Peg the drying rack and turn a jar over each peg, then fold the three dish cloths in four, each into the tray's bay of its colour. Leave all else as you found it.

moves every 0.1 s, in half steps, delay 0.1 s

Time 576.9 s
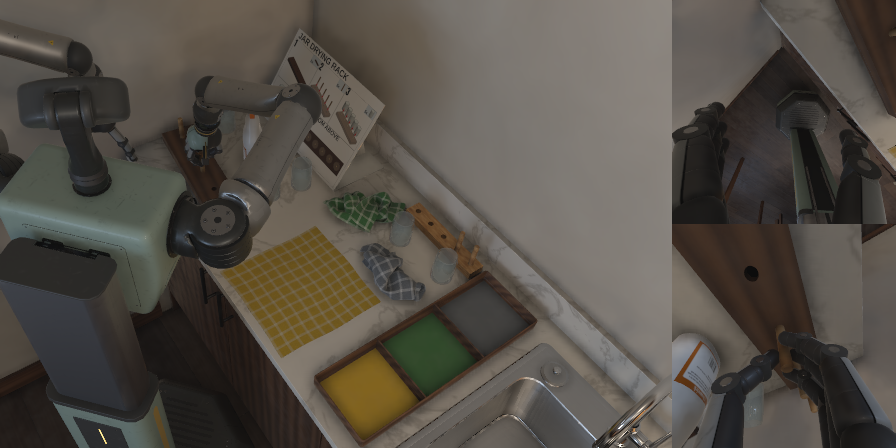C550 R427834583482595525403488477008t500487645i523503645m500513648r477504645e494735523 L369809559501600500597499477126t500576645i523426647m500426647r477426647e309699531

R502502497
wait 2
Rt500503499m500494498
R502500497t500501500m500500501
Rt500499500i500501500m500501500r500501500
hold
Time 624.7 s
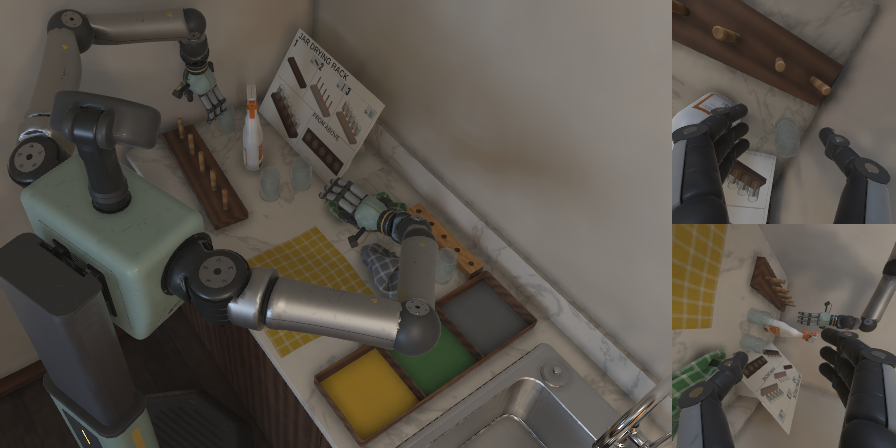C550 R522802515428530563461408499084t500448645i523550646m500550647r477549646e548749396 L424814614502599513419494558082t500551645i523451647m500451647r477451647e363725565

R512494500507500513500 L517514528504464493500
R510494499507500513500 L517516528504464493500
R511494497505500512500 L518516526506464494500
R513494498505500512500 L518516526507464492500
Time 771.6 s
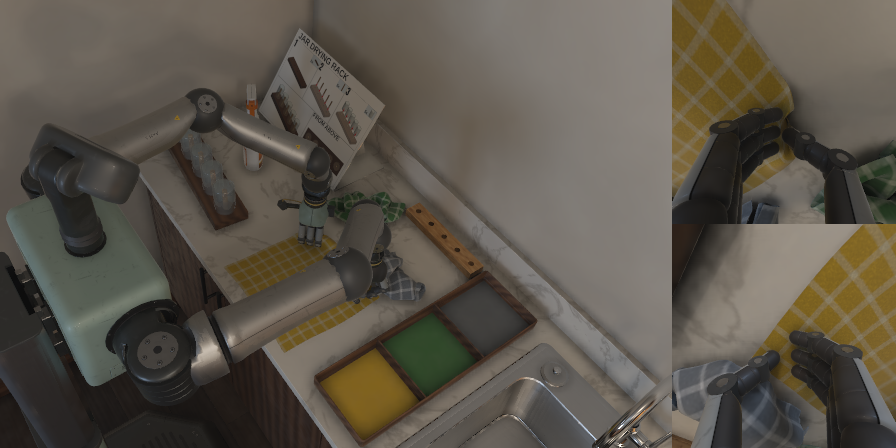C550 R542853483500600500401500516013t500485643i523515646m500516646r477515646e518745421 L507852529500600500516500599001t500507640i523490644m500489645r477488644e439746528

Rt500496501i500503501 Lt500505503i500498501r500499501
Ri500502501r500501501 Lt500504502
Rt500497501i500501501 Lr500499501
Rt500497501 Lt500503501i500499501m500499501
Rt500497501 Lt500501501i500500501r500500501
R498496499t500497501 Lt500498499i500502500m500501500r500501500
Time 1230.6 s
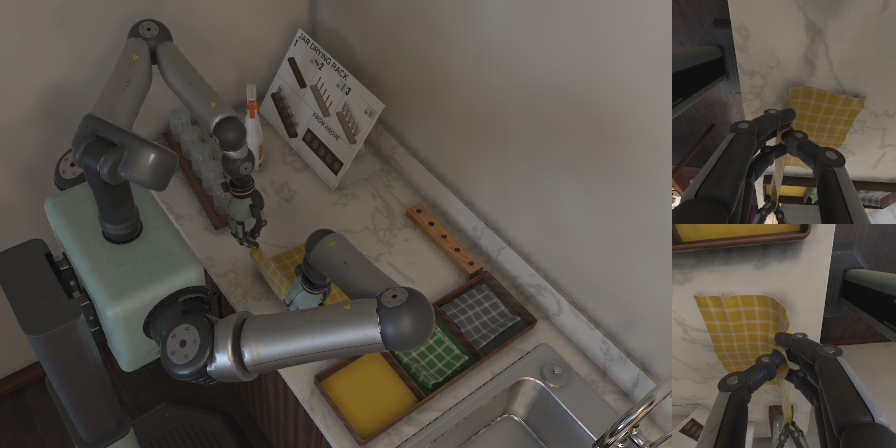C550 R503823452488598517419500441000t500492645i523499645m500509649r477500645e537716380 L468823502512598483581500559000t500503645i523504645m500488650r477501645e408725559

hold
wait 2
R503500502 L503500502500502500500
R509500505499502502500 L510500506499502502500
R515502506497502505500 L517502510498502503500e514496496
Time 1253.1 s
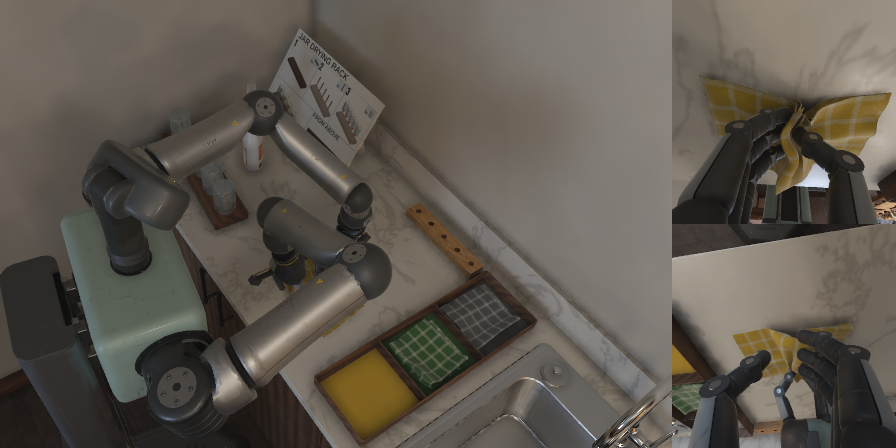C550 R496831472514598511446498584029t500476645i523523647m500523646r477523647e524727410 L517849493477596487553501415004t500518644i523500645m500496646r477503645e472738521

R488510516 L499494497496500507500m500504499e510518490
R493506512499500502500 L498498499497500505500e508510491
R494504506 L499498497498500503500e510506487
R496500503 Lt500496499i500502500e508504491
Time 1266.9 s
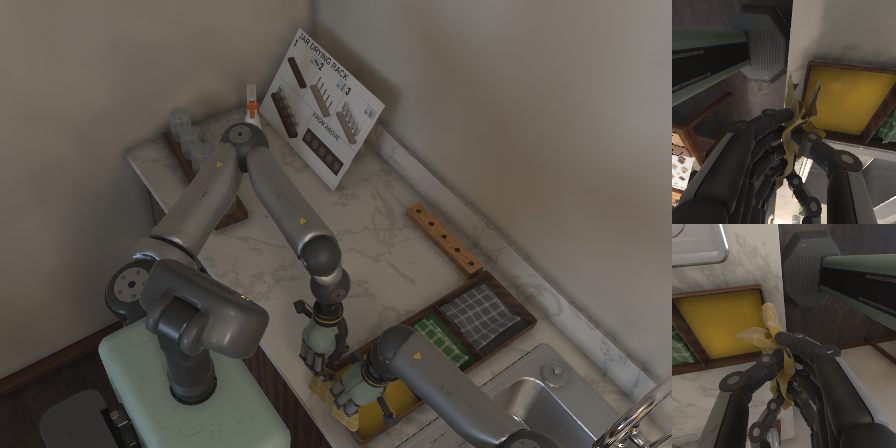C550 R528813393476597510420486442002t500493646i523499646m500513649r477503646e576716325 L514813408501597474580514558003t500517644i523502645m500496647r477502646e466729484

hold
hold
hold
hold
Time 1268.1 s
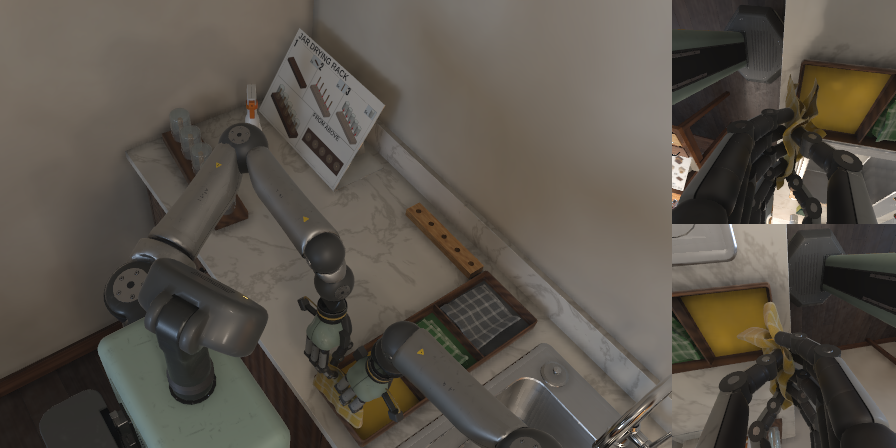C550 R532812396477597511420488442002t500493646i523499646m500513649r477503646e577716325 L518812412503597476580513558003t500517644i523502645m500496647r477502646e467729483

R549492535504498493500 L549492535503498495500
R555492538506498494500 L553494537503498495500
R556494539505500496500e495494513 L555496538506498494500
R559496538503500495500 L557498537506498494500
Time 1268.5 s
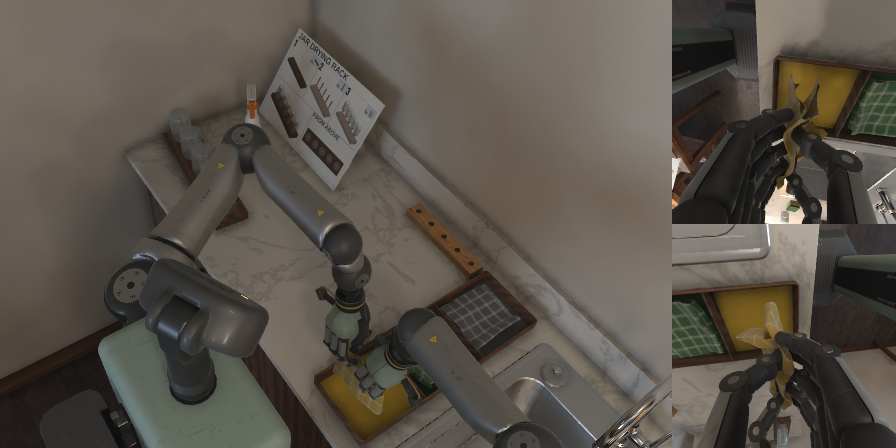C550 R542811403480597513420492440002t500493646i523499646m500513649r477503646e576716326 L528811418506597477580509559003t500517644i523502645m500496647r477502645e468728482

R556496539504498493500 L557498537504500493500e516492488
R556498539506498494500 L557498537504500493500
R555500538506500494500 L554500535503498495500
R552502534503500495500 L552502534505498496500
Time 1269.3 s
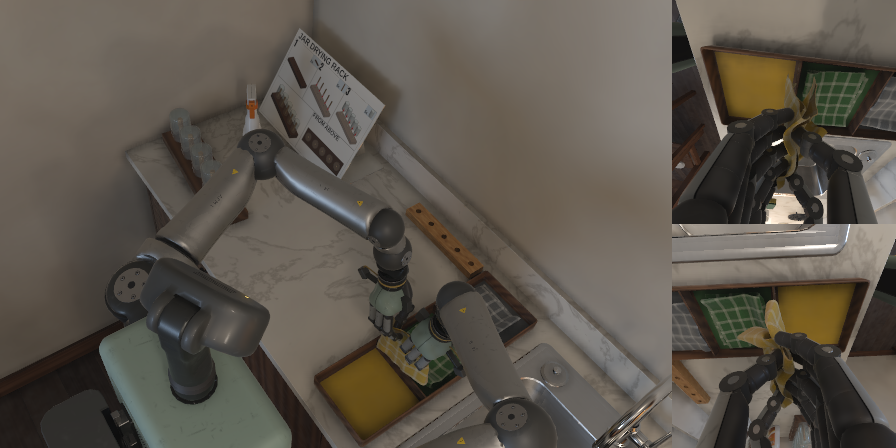C550 R567812420487598518421501439002t500493646i523499646m500513649r477503646e575717335 L552812435513598483579499561003t500517644i523502645m500496647r477502645e476728477

R529512521505498496500 L528512520503496495500
R517516514 L516518512505498496500
R504522505503500495500 L507522504505500496500
R497524498503500495500e502506501 L497526498503500495500
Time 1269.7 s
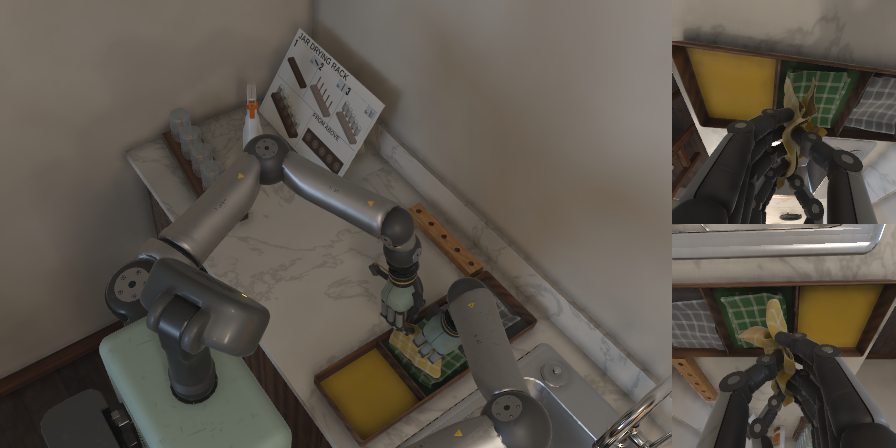C550 R574815425489597520422504437002t500493646i523499646m500513649r477503646e574719339 L559815440517598486578496562003t500517644i523502645m500496647r477502645e479729476

R491524492505500496500 L490526494503500495500
R487522490506500494500 L485522489504500493500
R484520488506500494500 L482520487506500494500
R479520484506500494500 L478520486506500494500e495506504
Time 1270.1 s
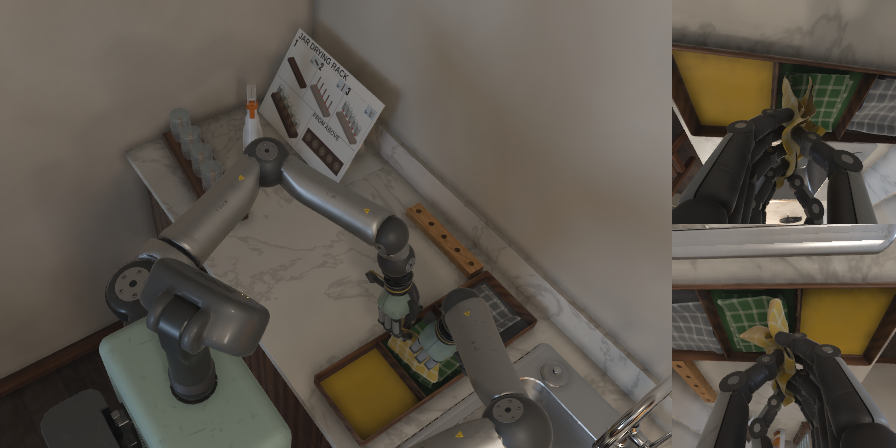C550 R572821424494597523422510438002t500493646i523499646m500513649r477503646e576721337 L557821439521597489578490562003t500517644i523502645m500496647r477503645e477733478

R476516482506500494500 L478518483504498493500e492504507
R472512480506500494500 L474514481504500493500
R471510479506500494500 L469510478507500492500
R469510478505500491500 L466510479507500492500
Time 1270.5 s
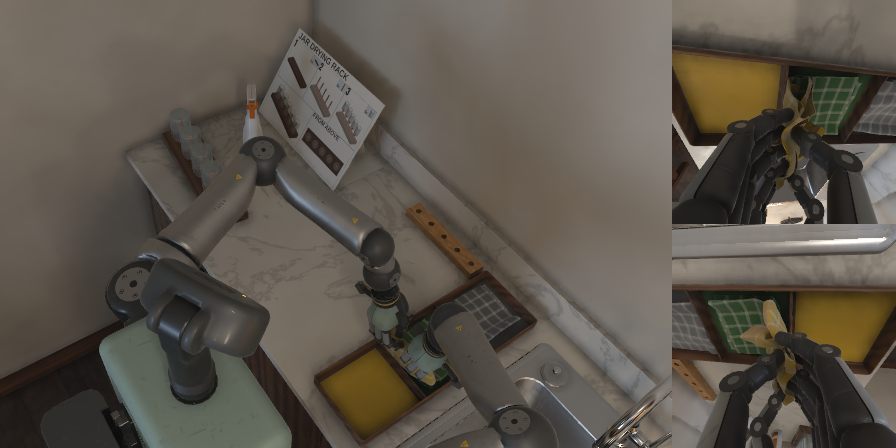C550 R568825421498596527423515438002t500493646i523499646m500513649r477503646e577722334 L553825436525597492577485562003t500517644i523502645m500496647r477503645e475734479

R468510475505500491500 L468510480507500492500
R468512475507500492500 L469514478507500492500
R469516478508500491500 L469518478508500491500
R471520479508500491500 L471520479508500491500
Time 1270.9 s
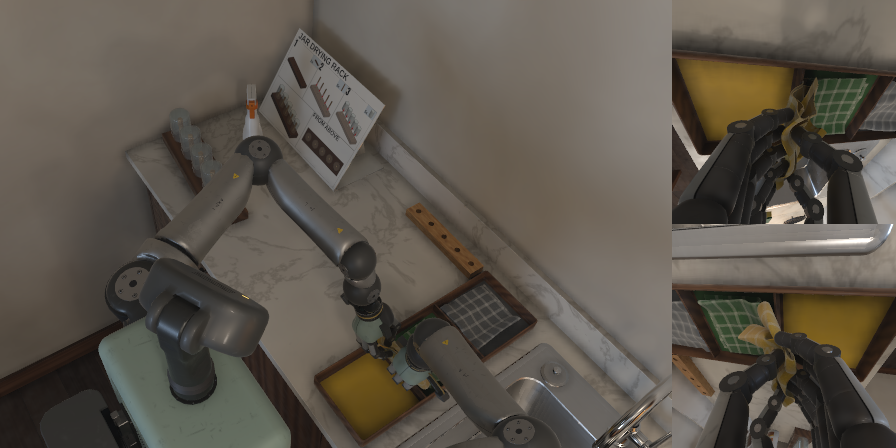C550 R561828416504595532424524439002t500493646i523499646m500513649r477503646e578723331 L546828431532595498576476561003t500517644i523502645m500496647r477503645e474735481

R471522479508500491500 L470522481508500491500
R472524480509500489500 L472524480509500489500
R474524481510500490500e502514508 L474526481509500489500
R474524481509500492500 L473526483508500491500
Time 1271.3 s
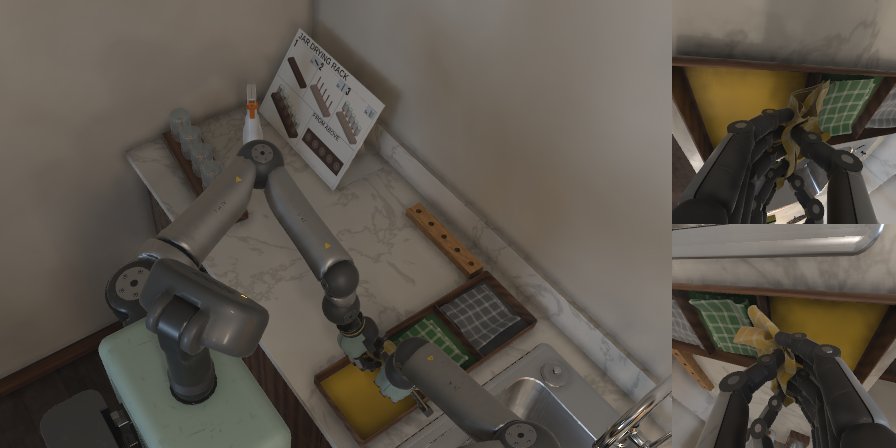C550 R556832412511592537426532441002t500493646i523499646m500513649r477503646e579726331 L541833427538592503574468559003t500517644i523502645m500496647r477503645e475738480

R474524481508500491500 L473524483508500491500
R473522483508500491500 L473524483508500491500
R474520481508500491500 L474522481508500491500
R478516483507500492500 L477516485506500494500e522510485
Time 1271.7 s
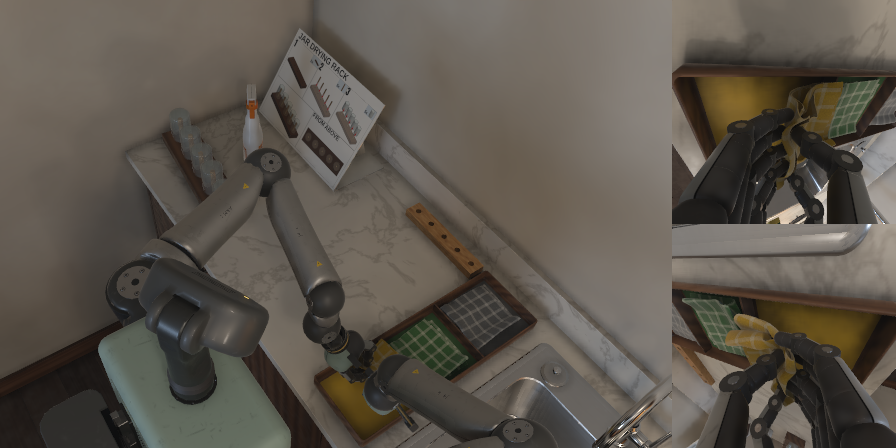C550 R550838409517589542429541443002t500493646i523499646m500513649r477503646e580729334 L536839423545589508571459557003t500517644i523502645m500496647r477503645e479742479

R479512484503500495500 L480512486505500496500e517504486
R482510487502500497500 L484510488
R487508490 L485506489502500497500
R491504492501500498500 L488504493
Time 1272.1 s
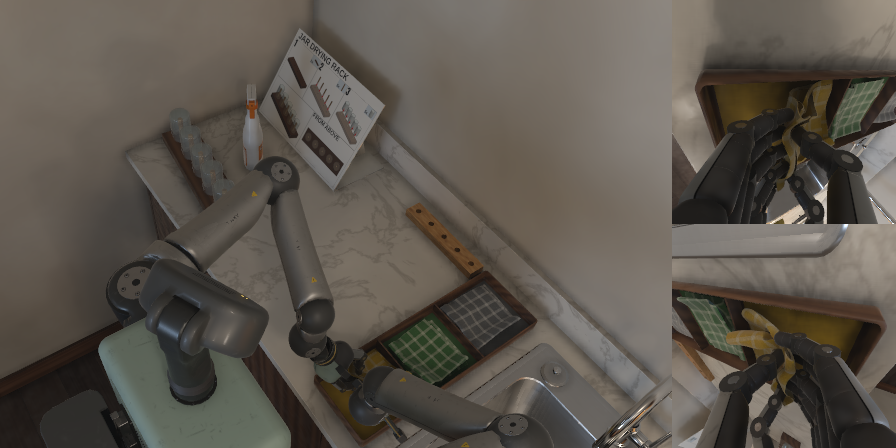C550 R546841405521587545431546444002t500493646i523499646m500513649r477503646e579732337 L532842420548587512569454556003t500517644i523502645m500496647r477503645e483744476

R492502493 L491504495
L493502496
R497500498
hold
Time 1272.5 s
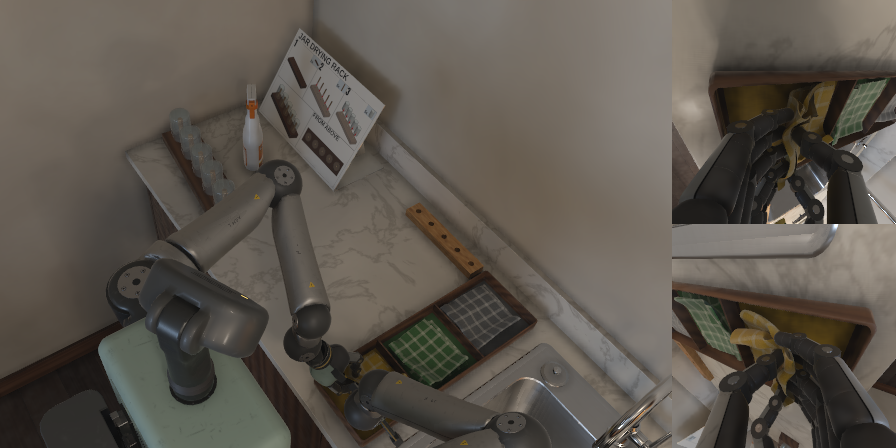C550 R545842404522586546431547445002t500493646i523499646m500513649r477503646e579733338 L530843419549586512569453556003t500517644i523502645m500496647r477503645e484745475

hold
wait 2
R496498500 L497498501
R495498502 L496498503
hold
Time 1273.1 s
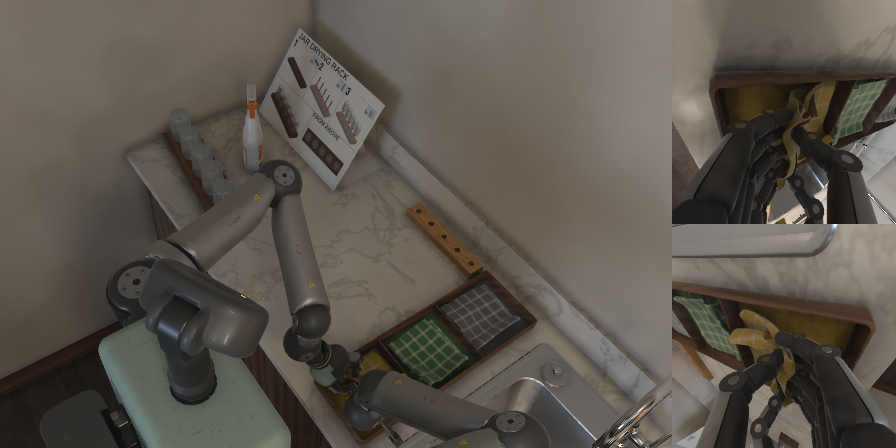C550 R545842405522586546431547444002t500493646i523499646m500513649r477503646e579733338 L530843420549586512569453556003t500517644i523502645m500496647r477503645e484745475

hold
hold
R499496497m500490496
Rt500504497i500503500m500494497r500502500 L497496498t500498499i500496501m500500499r500496501
R497496498t500493499i500514501m500502498r500511501 L495496497t500503500i500485502m500490500r500485502
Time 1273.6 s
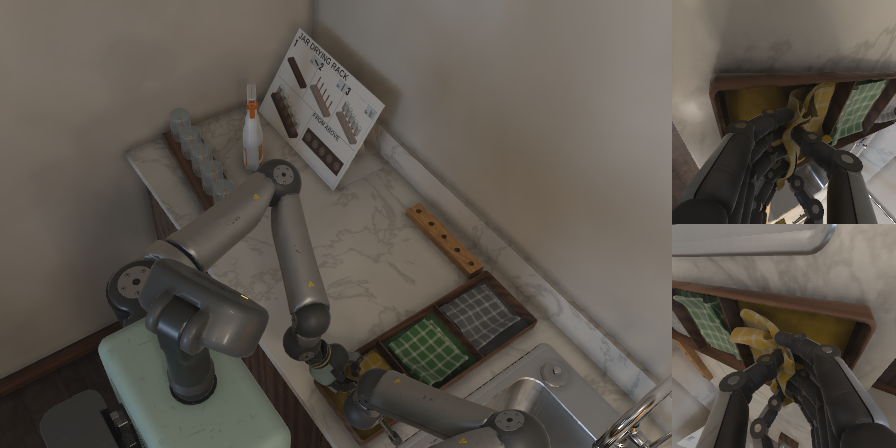C550 R544842405522586545431547444002t500493646i523499646m500513649r477503646e579733339 L530843420549586512569453555003t500517644i523502645m500496647r477503645e484745475

R495496497t500485499i500516500m500508498r500515500 L495496497t500506501i500479501m500483500r500480501
R495494497t500483500i500520501m500510498r500516500 L495494497t500507501i500484500r500485500
R495494497 L496494495i500487500m500489500r500486500
R495496497499500502500t500493500m500504500 L496496495499500502500
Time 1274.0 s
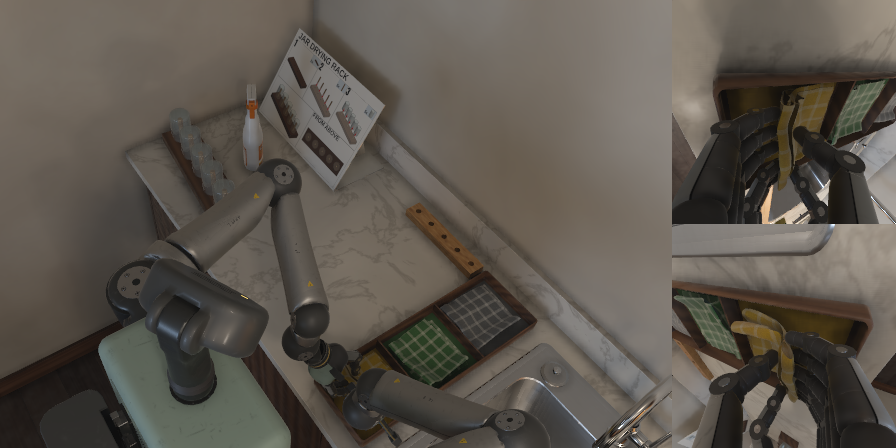C550 R544841404522586546431547445017t500483645i523513646m500518647r477516646e579733339 L530842420549586512569453555020t500521644i523485646m500483647r477486646e484744475

R495496497 L496496495
R495494497 L495496497
L495496497
R495496497 L495496497
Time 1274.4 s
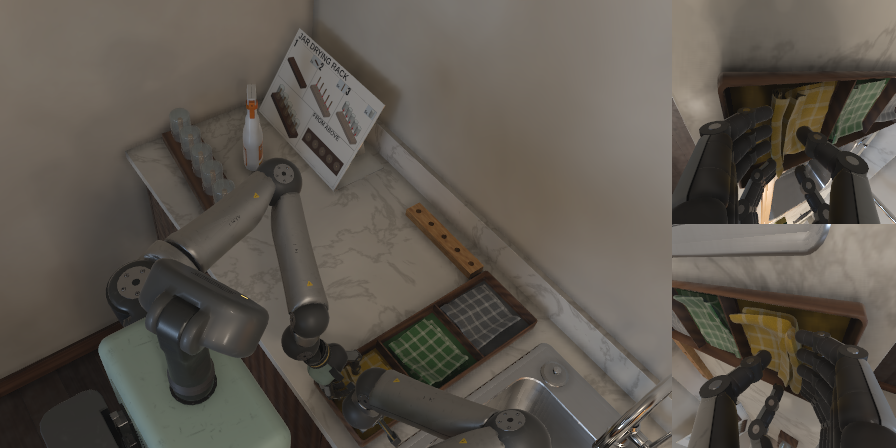C550 R543840404521587545431546444028t500476645i523522647m500522647r477522646e579732339 L529842419548587511569454556028t500524645i523478647m500478646r477478647e484743475

L497496496
hold
hold
hold
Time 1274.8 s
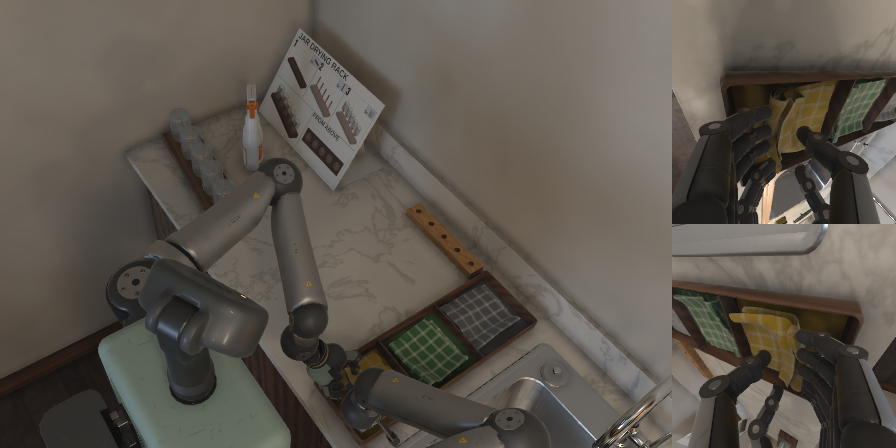C550 R543840404521587545431546444028t500476645i523522647m500522647r477522646e579732339 L529841419548587511569454556028t500524645i523478647m500478646r477478647e484743474

R497498498498500503500 L497498498498500503500
R495498497495500504500 L495498497494500506500
R494498494493502508500 L493496496493502508500
R493498496491502511500e499490493 L493496496492502509500
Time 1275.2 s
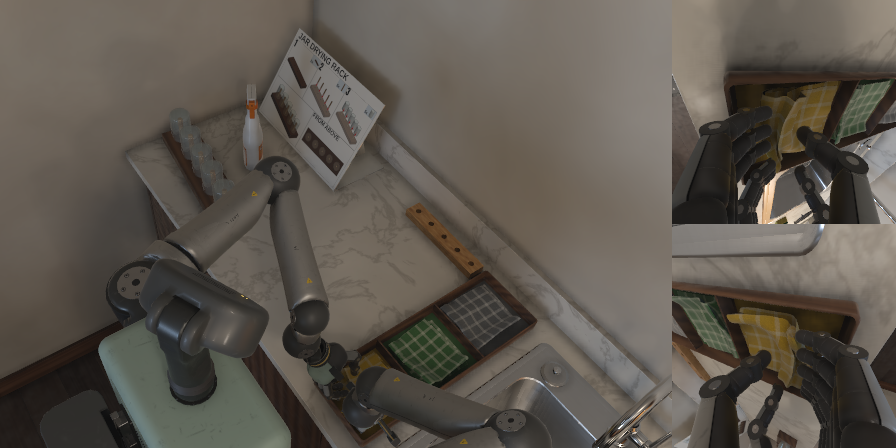C550 R542840403519588543430543443028t500476645i523522647m500522647r477522646e579731338 L528841418546588509571458557028t500524645i523478647m500478646r477478647e483743476

R493496496490502513500 L493496496490502513500
R494498494489502512500 L494496494490500513500
R492498493489502512500 L494496494490500513500
R494498494489500515500 L494496494489502515500
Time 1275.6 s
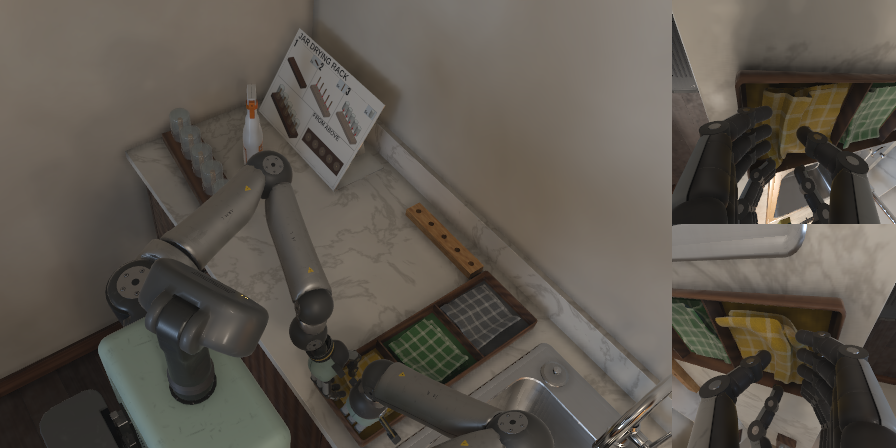C550 R541840402511593536425531442028t500476645i523522647m500522647r477522646e579729337 L527841417538593502575468559028t500524645i523478647m500478646r477478647e479742478

R493498496488500516500 L493496496487502515500
R491498495488502516500 L494496494487502515500
R491498495488502516500 L493498496488502516500
R493498496488502516500 L493498496488502516500
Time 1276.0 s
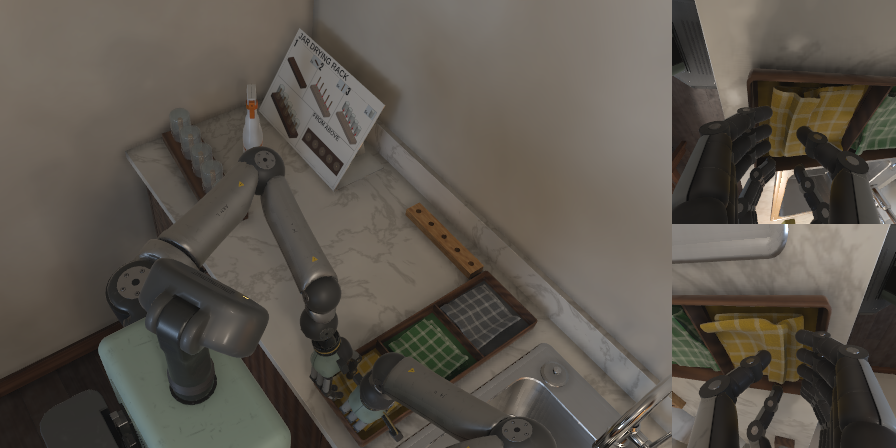C550 R539840401498596527421515440028t500476645i523522647m500522647r477522646e580729334 L525840416525597492579485560028t500524645i523478647m500478646r477478647e475742481

R495498497490502513500 L495498497489500515500
R496498495492500509500 L495498497492500509500
L497498498495500504500
R498500499499500502500
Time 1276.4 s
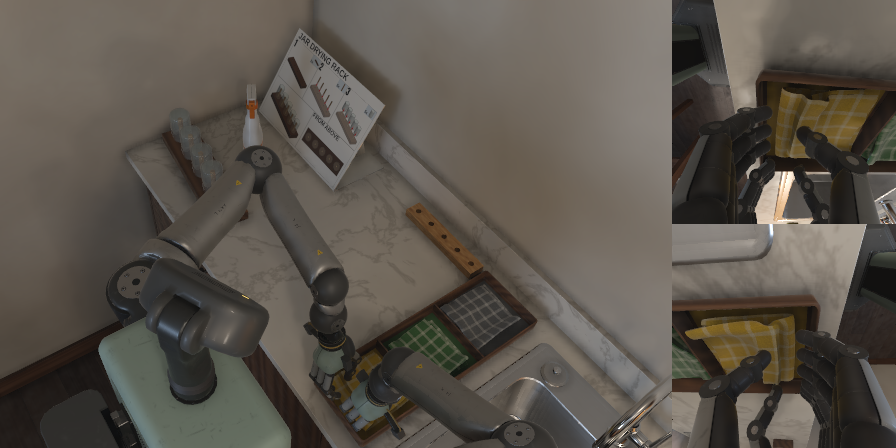C550 R539840401491597521420506440028t500476645i523522647m500522647r477522646e580730333 L525840416518597486580494560028t500524645i523478647m500478646r477478647e473743482

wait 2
R498498499
hold
R502498501498500499500 L500498500
R507498504497500501500 L503500502502502501500
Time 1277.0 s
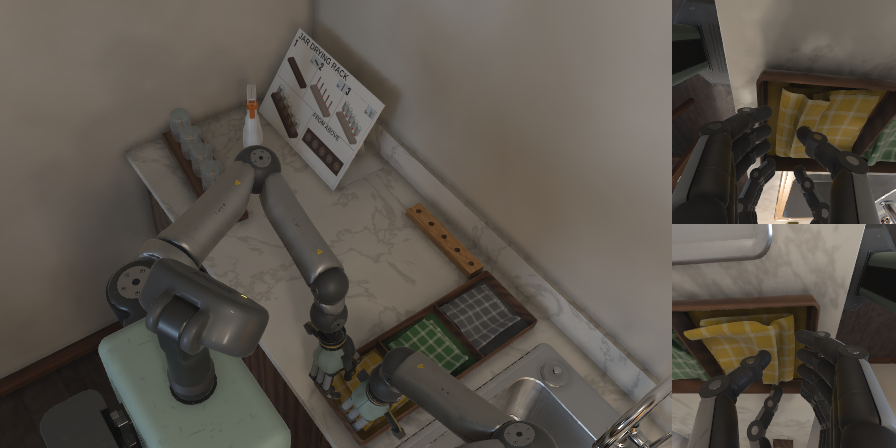C550 R539840401491597521420505440028t500476645i523522647m500522647r477522646e580730333 L525840416517597486580495560028t500524645i523478647m500478646r477478647e473743482

R516498509495500504500 L509500508
R523498513494500506500 L514498512
R527498517493502505500 L515498513e502492497
R527498517492502507500 L515500513e501492498
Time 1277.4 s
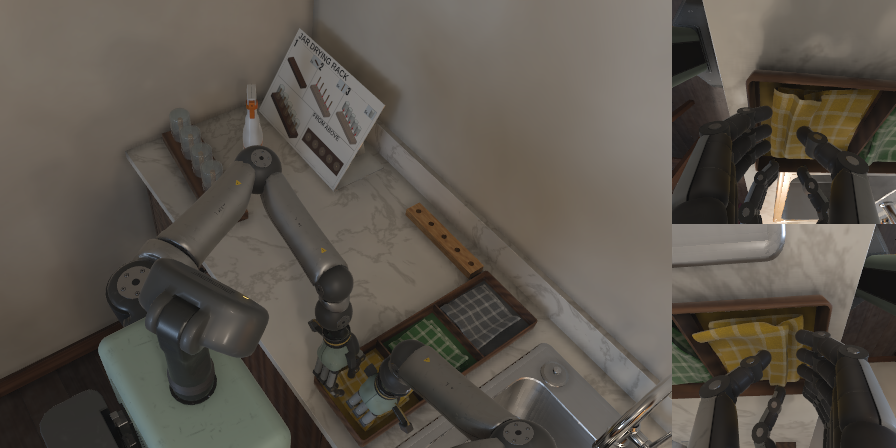C550 R543840403488598517420500440028t500476645i523522647m500522647r477522646e580730334 L527840418517598486580495559028t500524645i523478647m500478646r477478647e473743482

R525496516493500508500 L515498513503500499500e504498497
R525496516494500506500 L515498513
R527496517493502505500e492494523 L516498512
R527498517492502507500 L514500512501502498500
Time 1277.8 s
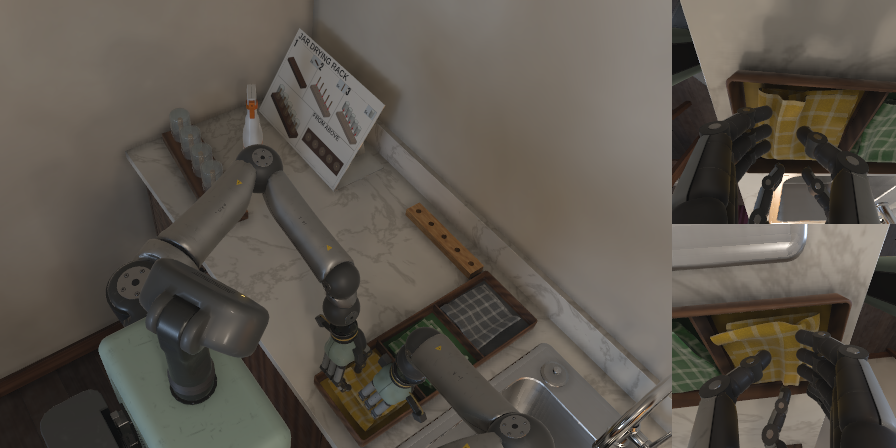C550 R549840407483598511420493441028t500476645i523522647m500522647r477522646e579730336 L531840421517598487580494559028t500524645i523478647m500478646r477478647e474742482

R525500516494500506500 L515502513
R523506515495500504500 L514506512
R524510514496500503500 L513510510
R521516512 L509514508
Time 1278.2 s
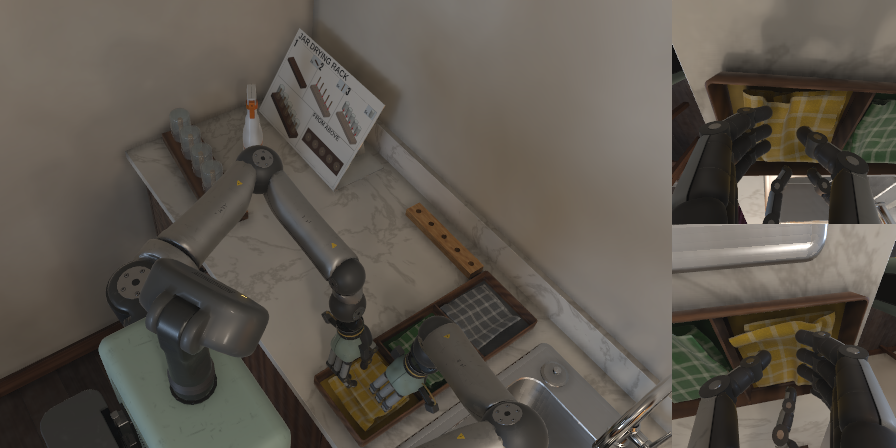C550 R555840411479597507420487442028t500476645i523522647m500522647r477522646e578731341 L534841424517598487581493559028t500524645i523478647m500478646r477478647e474742482

R515520511 L505518503
R508522507 L502516501
R503520502 L500514500
R500516500 L500512500
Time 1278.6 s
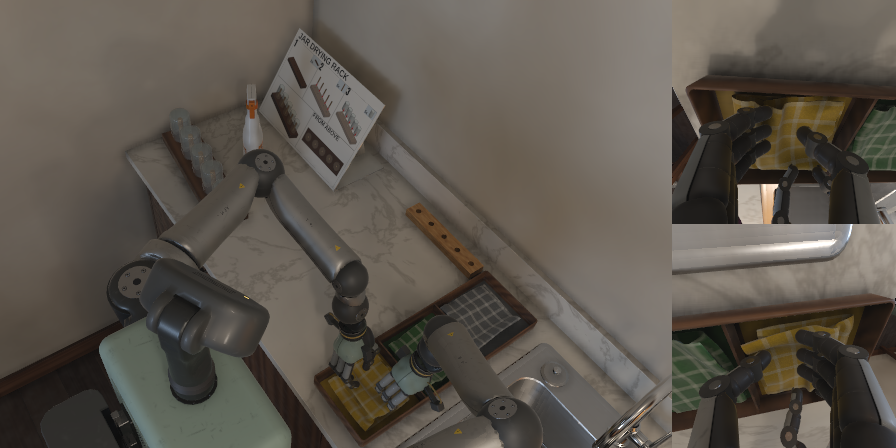C550 R558845413478597506420486442028t500476645i523522647m500522647r477522646e577734344 L536845426517598488581493559028t500524645i523478647m500478646r477478647e475745481

R498514499 L499508497
R498510499 L499506497502500501500
R498504499
hold
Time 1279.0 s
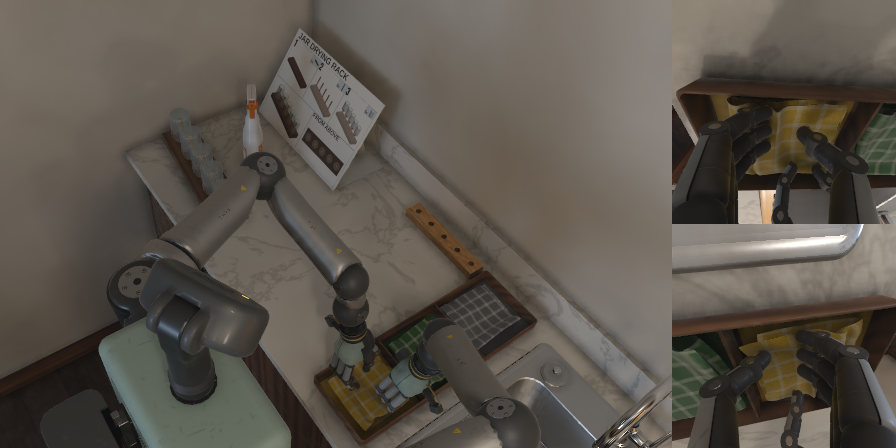C550 R558848413479597506420486442028t500476645i523522647m500522647r477522646e577736345 L536847426517598488581493559028t500524645i523478647m500478646r477478647e475746481

L497500498
hold
hold
R499500497 L498498499
R499496497t500497500i500504500m500504500r500504500 L498494499t500504500i500495500m500496500r500496500
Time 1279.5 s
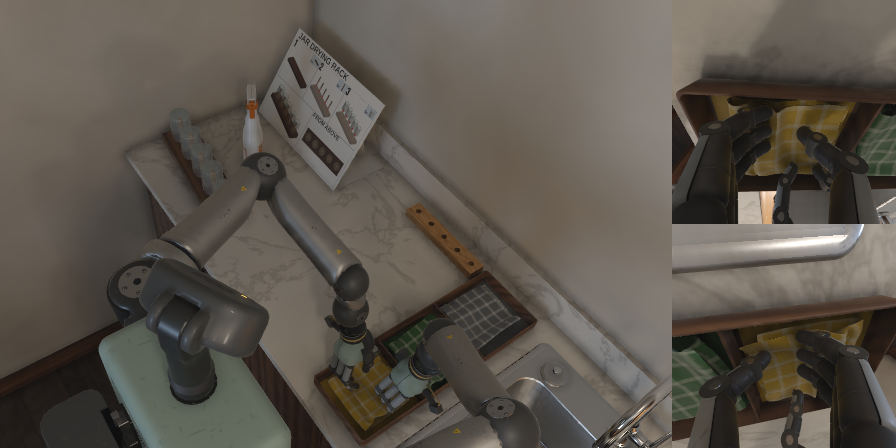C550 R558848413479597506420486442028t500476645i523522647m500522647r477522646e577736345 L536848426517598488581493559028t500524645i523478646m500478646r477478647e476746481

R499488497t500493500i500507500m500507500r500507500 L498488499t500507500i500491500m500493500r500493500
R498478499t500490500i500510500m500510500r500510500 L498480499t500510500i500488500m500490500r500490500
R498468499t500488500i500512500m500511500r500511500 L499470497t500512500i500489500m500488500r500489500
R497460496501500498500t500488500i500512500m500512500r500512500 L498462499501500498500t500512500i500489500m500488500r500488500
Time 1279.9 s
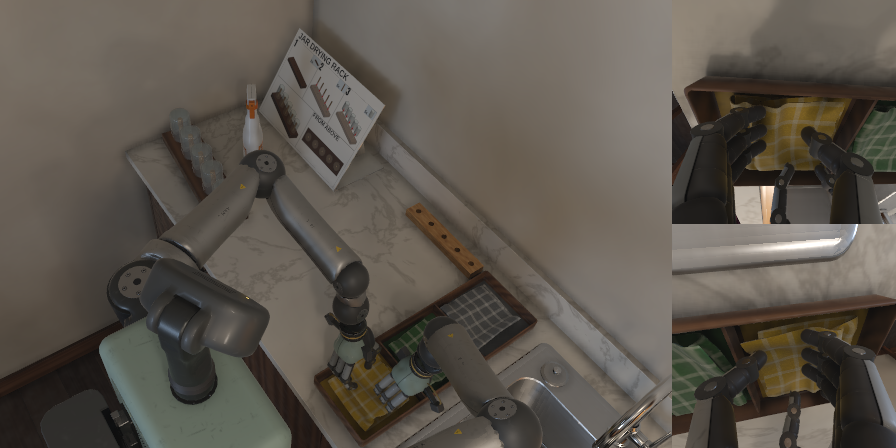C550 R558845413479597506420486442042t500470645i523529647m500529647r477529647e577735344 L536844426517598488581493559042t500531645i523469647m500471647r477471647e475745481

R497454489502500497500t500487500i500512500m500512500r500512500 L494456503502500497500t500513500i500489500m500488500r500488500e490468501
R498450483504500493500 L489454508502500497500t500509500
R498452476506500490500t500494500 L486454513505500496500
R496456470510500487500 L482456515506500494500
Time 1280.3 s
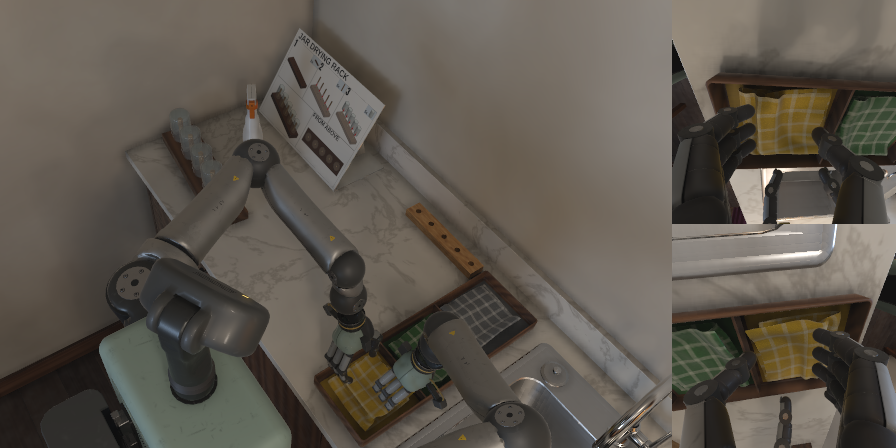C550 R558835411482598509419491442067t500457645i523542647m500542647r477542647e578729339 L535835427519598490581490558067t500543645i523458647m500459647r477458647e472738482

R498458467511500485500e501464453 L479458518507500492500
R498460462512500484500 L478460520508500491500
R497460461512500484500 L478460520508500491500
R497460460513500482500 L477460521509500492500
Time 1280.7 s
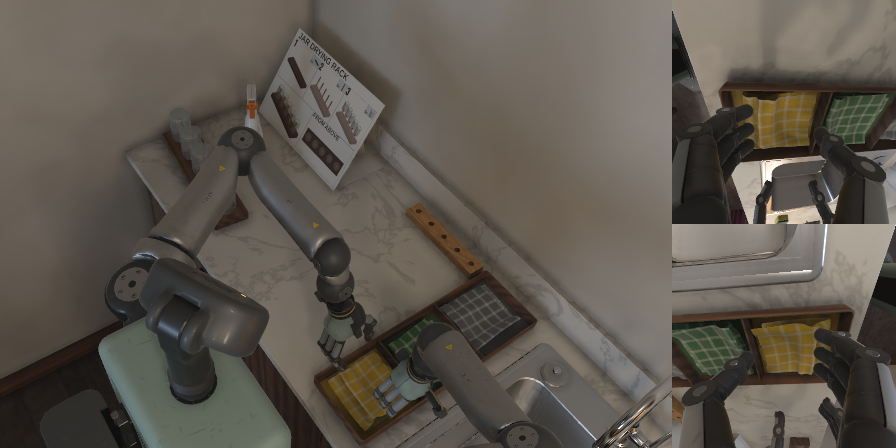C550 R558826404494598517419505442069t500456645i523543647m500543647r477543647e578721329 L530826431525597495580482558069t500544645i523457647m500458647r477457647e465733485

R499462461512500484500 L477462521509500492500
R498462462512500484500 L477460521508500491500
R498462462513500482500 L477460521508500491500
R497464464512500484500 L478464520507500492500
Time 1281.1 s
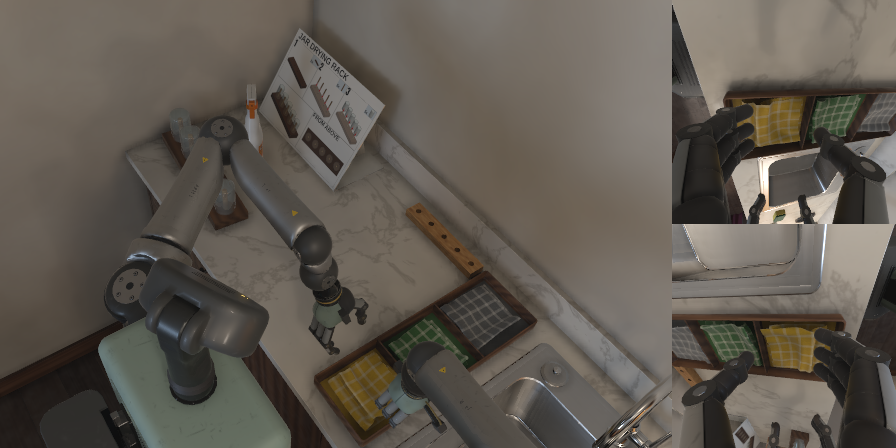C550 R558818396507596527421521443069t500456645i523543647m500543647r477543647e578716316 L526817437532595501578473556069t500544645i523457647m500458647r477457647e456728487

R499470469510500487500 L480470516507500492500
R499476477506500490500e490484474 L484476512506500494500
R498482483504500493500 L491482508505500496500
R497488489503500495500 L493488505
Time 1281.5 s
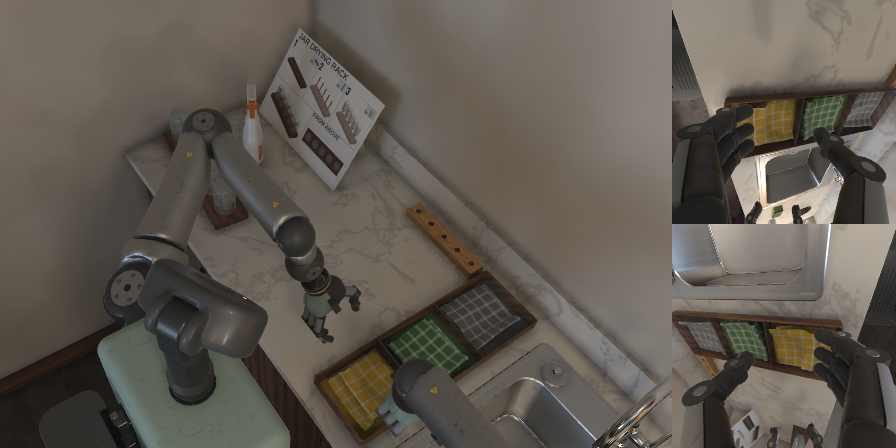C550 R559812390516593533423533445069t500456645i523543647m500543647r477543647e576712307 L522811440537593505576466555069t500544645i523457647m500458647r477457647e448726488

R498494495 L496494503
hold
hold
hold
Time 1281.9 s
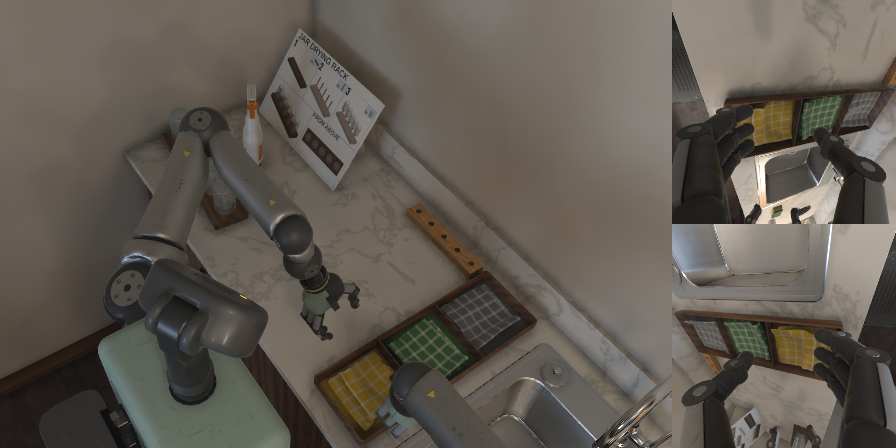C550 R559811389517592534424534445069t500456645i523543647m500543647r477543647e575711305 L522811441537593506576466555069t500544645i523457647m500458647r477457647e447725488

hold
hold
hold
hold
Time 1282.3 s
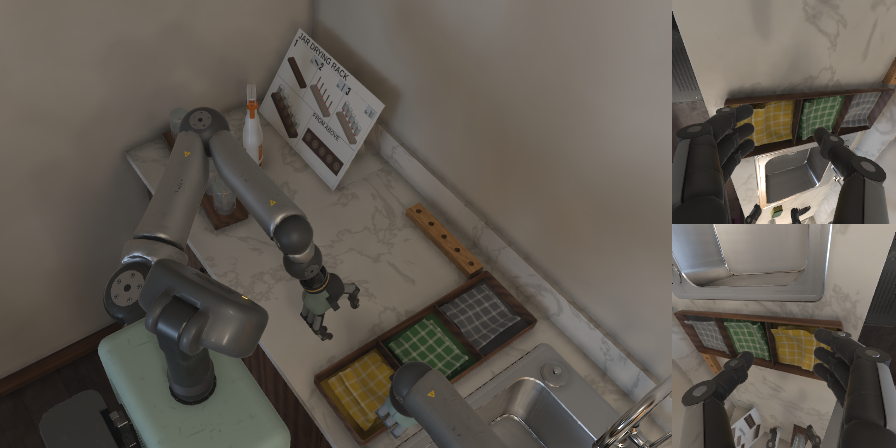C550 R559811389517593534424534445069t500456645i523543647m500543647r477543647e575711305 L522811441537593506576466555069t500544645i523457647m500458647r477457647e447725488

hold
hold
hold
hold
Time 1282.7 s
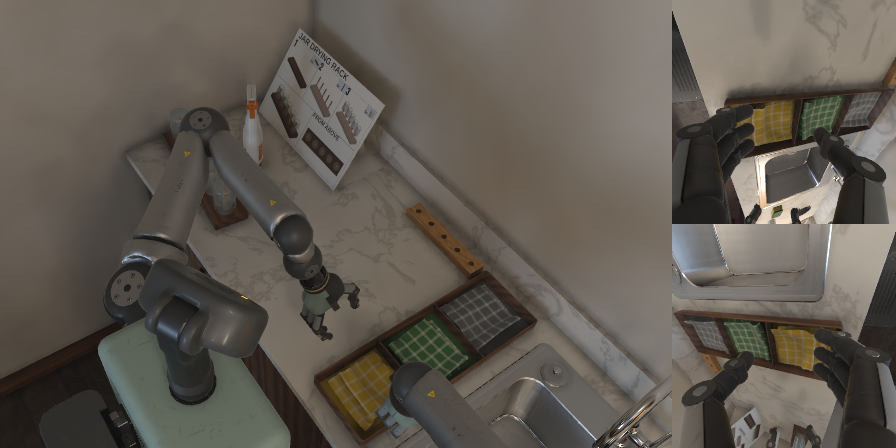C550 R559811389517593534424534445069t500456645i523543647m500543647r477543647e575711305 L522811441537593506576466555069t500544645i523457647m500458647r477457647e447725488

done
